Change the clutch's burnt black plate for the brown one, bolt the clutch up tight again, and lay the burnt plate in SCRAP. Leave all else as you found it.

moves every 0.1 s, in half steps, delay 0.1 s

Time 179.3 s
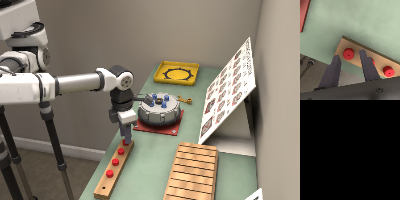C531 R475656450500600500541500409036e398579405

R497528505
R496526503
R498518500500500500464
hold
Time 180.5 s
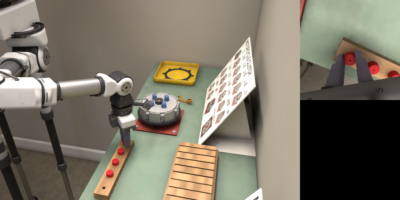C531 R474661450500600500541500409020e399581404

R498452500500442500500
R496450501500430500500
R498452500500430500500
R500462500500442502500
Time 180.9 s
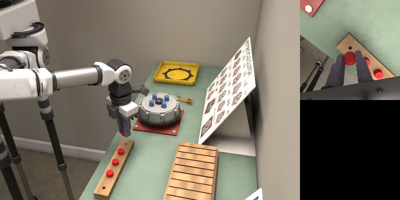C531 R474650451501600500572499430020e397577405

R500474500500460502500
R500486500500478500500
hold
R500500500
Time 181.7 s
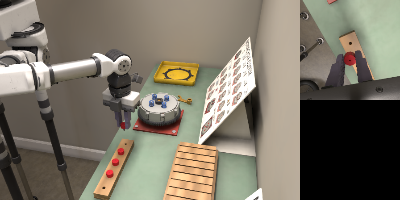C531 R474643451500600500591500458020e396575405

R511444519500426500500
R517440528500408500500
R524450539500398500500
R530466548500394502500
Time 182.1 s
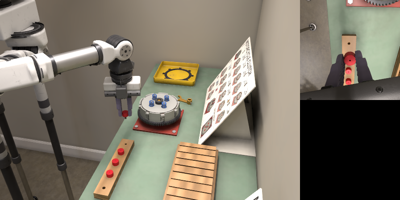C531 R476632455501600500600499508020e400574406

R535484557500394500500
R541496564500394500500
R543500566500394500500
R545500566500394500500
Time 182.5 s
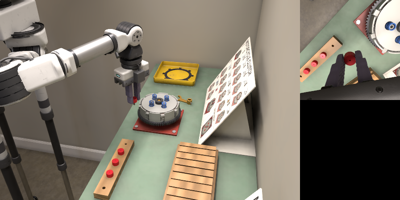C531 R484627467500600500563500578020e416578408

R543498566500394498500
R539496567500396498500
R533504558500408500500
R527516542500424500500
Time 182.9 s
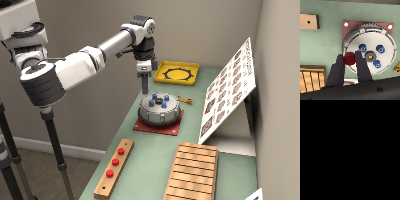C531 R493627482500600500488500599020e434582414

R516526524500444500500
R506528509500462500500
R500518502500482498500
hold
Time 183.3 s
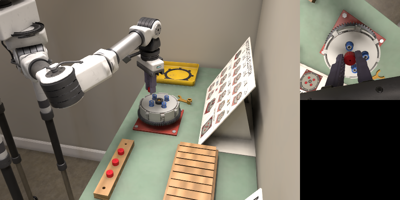C531 R497631488499600500448500585020e441586418

hold
hold
R502516498
R502530498
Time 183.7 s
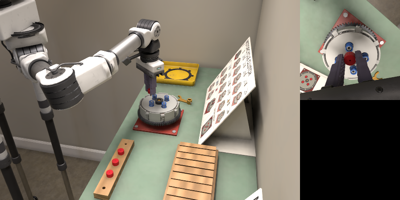C531 R496633488500600500444500583020e441587418

R502532498
R502524498
R502522500
R500520500
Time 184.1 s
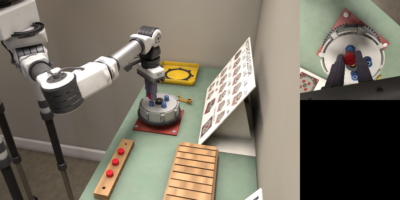C531 R497638487500600500444500583020e441590417

R502514500
R502506500
hold
hold
R502506500500548500500
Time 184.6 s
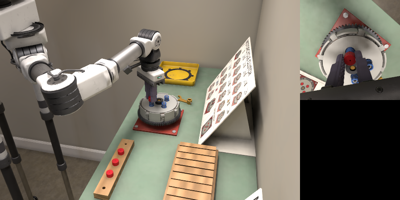C531 R497641487500600500444500583020e441591417

R502506500500598500500
R502508500500618500500
R502508500502620500500
R502508500500620500500
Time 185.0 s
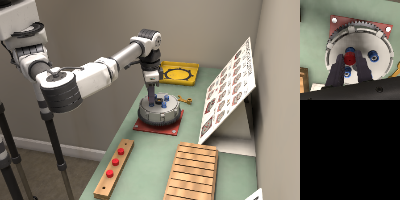C531 R497641488500600500499500600020e441589417

R502506500500618500500e500492502
R502506500500618498500
R502506500500620500500
R502506498500620500500
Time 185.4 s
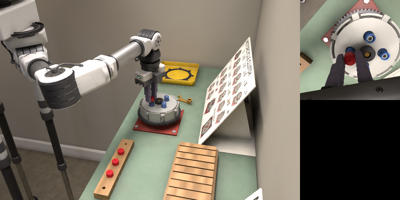C531 R497641487500600500577500564020e440586417

R504506497500620500500
R504506497500620500500
R502504498500620498500
R504504497500620500500
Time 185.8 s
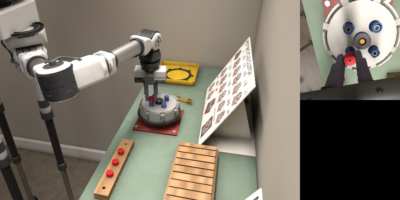C531 R497641487500600500598500480020e440581418

R504506497500620500500
R504506497498620500500e498482502
R502504498500620500500
R502504498500620500500
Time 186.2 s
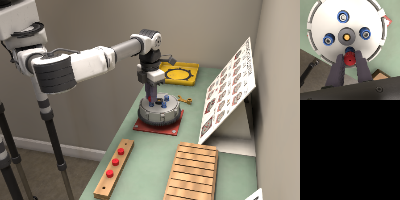C531 R497641487500600500556500417020e439577418

R502504498500620500500
R502504498500620500500
R500504498500618500500
R500504498500618500500e499488504
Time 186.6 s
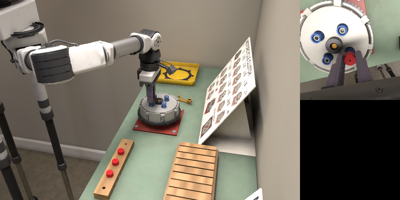C531 R497641487500600500470500405020e438570420

R500504498500620500500e502508500
R500504498500620500500
R500504498500614500514
R500504498500584500500e499484506
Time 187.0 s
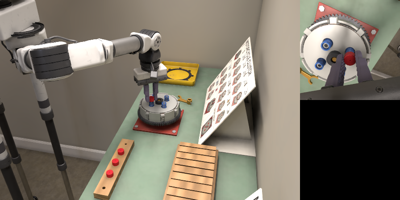C531 R497641487500600500404500474020e438568420

R502504498500550502500
R502504498500524500500
R500502500500500500500
R498498500500450500500
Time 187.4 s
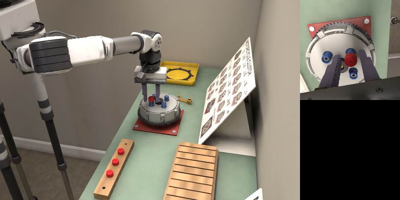C531 R497642487500600500401500517034e437566421

R500500500500406500500
R502502500500386500500
R500502500500382500500
R500500502500382500500
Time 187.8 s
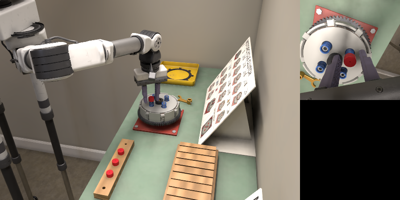C531 R497642487500600500409500460034e438570420

R500500500500382500500
R500500500500382500500
R500500500500382500500e503530493
R498502500500382500500
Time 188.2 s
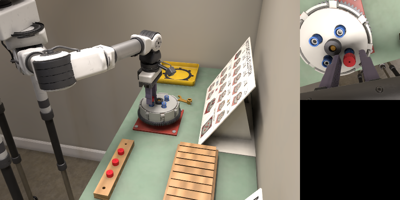C531 R497641487500600500474500403034e439576418

R500502500500382500500
R500500500500382500500
R500500500500384500500
R500500500500384500500
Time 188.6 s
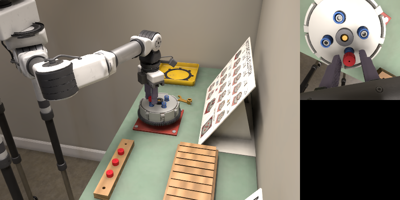C531 R497642487500600500550500413034e439581417

R502500500500382500500
R500500500500382500500
R500498500500382500500
R500498500500382500500e502522498
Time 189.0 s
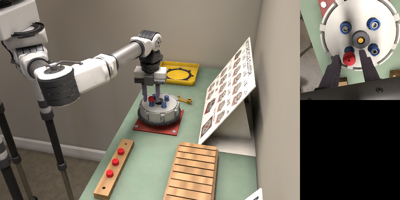C531 R497642487500600500600500495034e440585417

R500500500500382500500
R500500502500382500500
R500500502500382500500
R500502500500382500500
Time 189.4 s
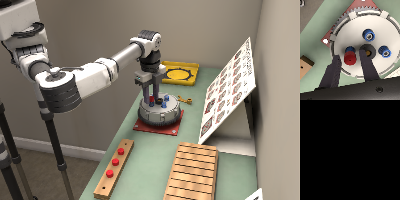C531 R497641487501600500566499575034e440589417

R500502500500382500500
R500500500500382500500
R500500500498388500466
R502500500498418500500
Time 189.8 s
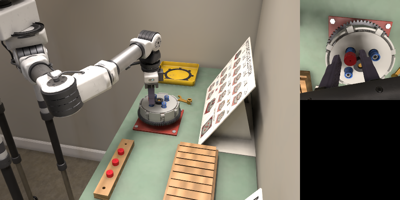C531 R497641487500600501494499600034e441592417

R502500502500452500500e502514500
R500500500500480500500
R500500500500494500500
hold
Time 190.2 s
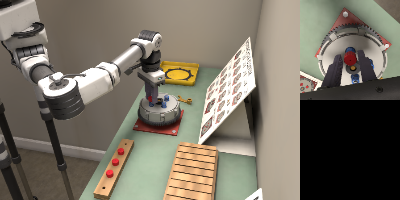C531 R497642488500600500444500583023e441594417

hold
hold
hold
R500500498500550500500
R500500498500600500500
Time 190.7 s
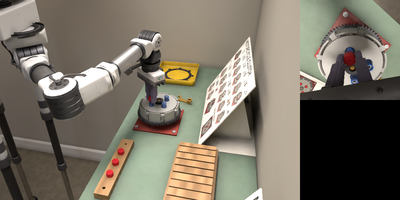C531 R497642488500600500447500585020e441594417

R500500498500618500500
R500500498500620500500
R500500498500618500500
R500500498500618500500
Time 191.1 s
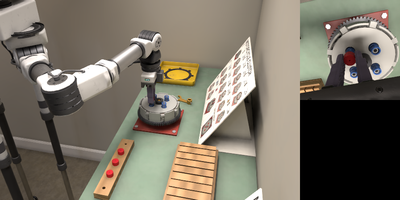C531 R497642487500600500532500595020e441591417

R500500498500618500500
R500500498500618500500e498488500
R500500500500618500500
R500500500500618500500
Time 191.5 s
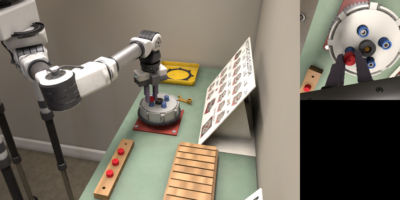C531 R497642487500600500594500535020e440588417

R500500500500618500500
R500500500500618500500
R502500500500618500500e498486500
R502500500500618500500
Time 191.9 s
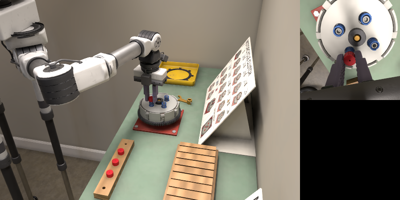C531 R497642487500600500586500449020e440584417

R502500500500618500500
R502500500500618500500
R504500499500618500500
R504500499500618500500
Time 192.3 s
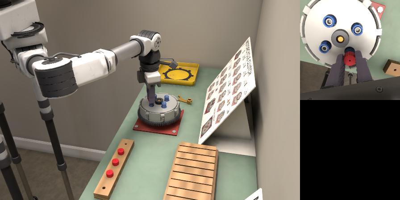C531 R497642487500600500525500403020e439579418

R504500499500618500500
R502500498500620500500e497480505
R502500498500620500500
R502498498500618500500
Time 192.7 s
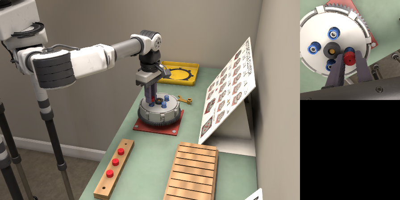C531 R497642488499600500431500427020e439574419

R502498498500618500500
R501500496500612500514
R501500496500582500500
R499498496498548500500
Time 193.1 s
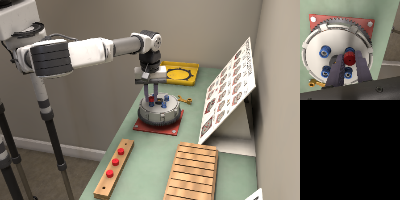C531 R497642488500600501400500502020e438568421

R499498496498522500500
R500500500500498500500
R502500500500450500500e503522491
R502500500500406500500
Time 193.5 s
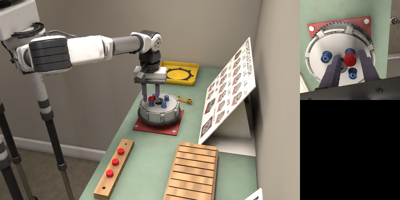C531 R497642487500600500401500510034e437565421

R500500500500386500500
R500500502500382500500
R500500502500382500500
R500502500500382500500
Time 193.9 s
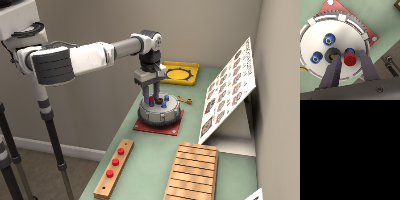C531 R497641487500600500427500432034e438572419

R500500498500382500500
R500498500500382500500e503530493
R500500500500382500500
R500502500500382500500
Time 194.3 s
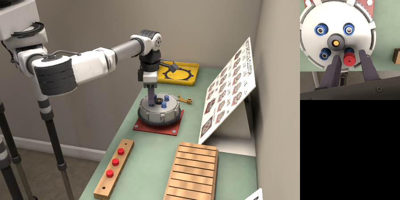C531 R497641487500600500507500400034e439578418

R500500502500382500500
R500500500500382500500
R500500500500382500500
R500500500500382500500
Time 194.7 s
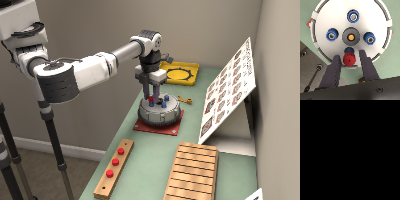C531 R497642487500600500582500443034e440583417

R500500500500382500500
R500500500500382500500e502524498
R500500500500382500500
R500500500500382500500
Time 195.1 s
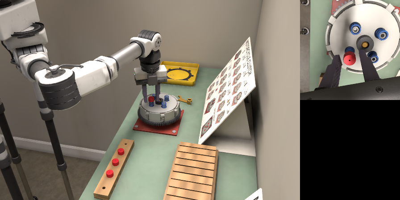C531 R497641487500600500596500529034e440587417

R500500502500384500500
R500500502500384500500
R502502500500382500500
R500502500500382500500
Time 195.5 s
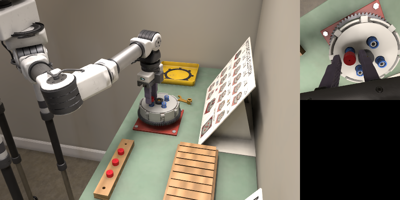C531 R497641488500600501538499592034e441590417

R500500500500382500500
R500500500498388500466
R500500500498418500500
R498500500500452500500
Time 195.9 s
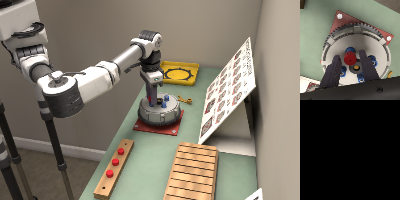C531 R497642487500600500457500590034e441593417

R500500498500478500500
R500500498
hold
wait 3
R500500498500550500500e500504500
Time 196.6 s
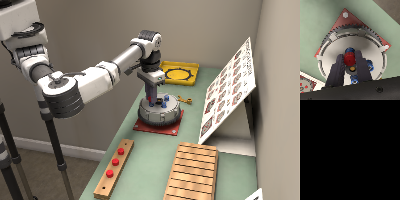C531 R497642488500600500443500582020e441593417

R500500498500600500500
R500500498500618500500
R502500498500620500500
R502500498500620500500
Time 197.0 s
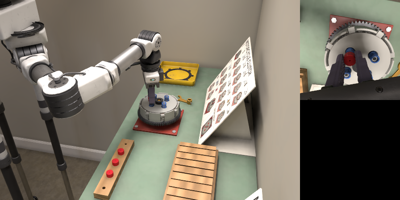C531 R497642488500600500498500600020e441593417

R502498498500620500500
R502498498500620500500
R502498498500620500500
R502496500500620500500
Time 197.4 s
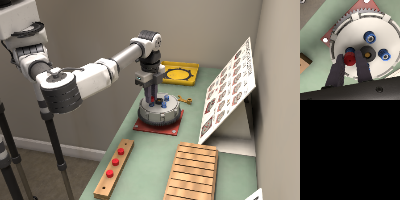C531 R497642487500600500577500564020e440589417

R502496500500620500500e498486500
R502496498500618500500
R502496498500618500500
R502496498500620500500
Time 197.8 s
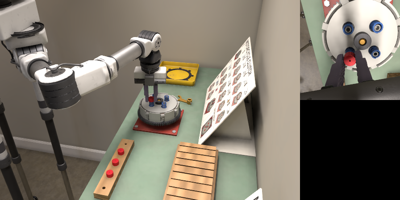C531 R497642487500600500598500480020e440586417

R502496498500620500500
R502498498500620500500
R502498500500620500500
R502496498500620500500e499480504
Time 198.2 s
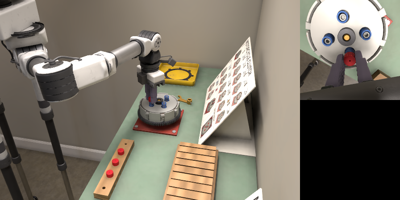C531 R497642487500600500546500411020e439581417

R502496498500620500500
R502498498500620500500
R502498498500620500500
R502498498500620500500
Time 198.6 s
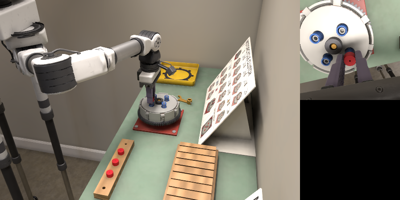C531 R497642487500600500460500408020e439576418

R502498500500620500500
R502498500500620500500
R502498500500614500515e497474509
R502498498500582500514
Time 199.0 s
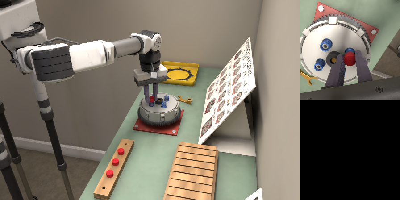C531 R497642487500600500407500464020e438569420

R502498498500548500500
R502498498500522500500
R500500500500498500500
R500500500500452500500
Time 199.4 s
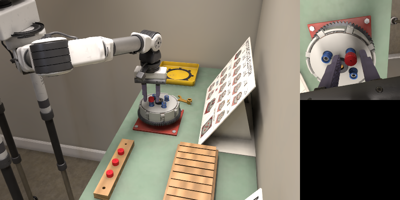C531 R497642487500600500401500517035e438566421

R500500502500406500500
R500500500500386500500
R500500500500382500500
R500500500500382500500e505536491
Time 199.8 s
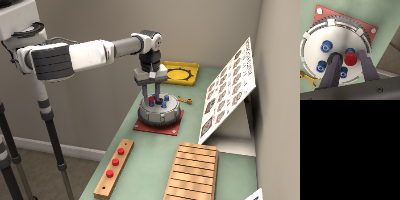C531 R497642487500600500409500460034e438570420

R500502500500382500500
R500502498500382500500
R500500498500382500500
R500498500500382500500
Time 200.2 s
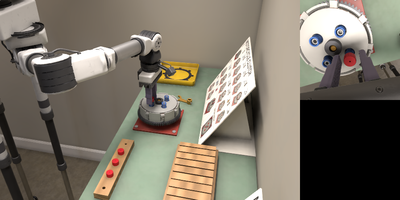C531 R497642487500600500474500403034e439577418

R500498500500382500500
R500500502500382500500
R500500500500384500500
R500500500500384500500
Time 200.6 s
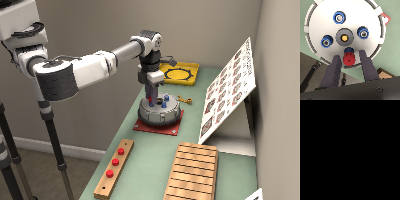C531 R497641487500600500550500413034e440582417

R500502500500382500500e501526496
R500502500500382500500
R500502500500382500500
R500500500500382500500
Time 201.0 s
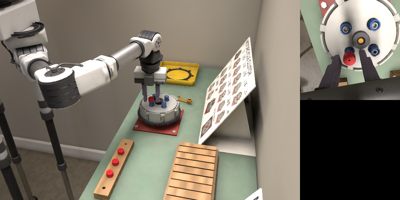C531 R497642487500600500600500495034e440587417

R500500500500382500500
R500500500500382500500
R500500502500382500500
R500500502500382500500
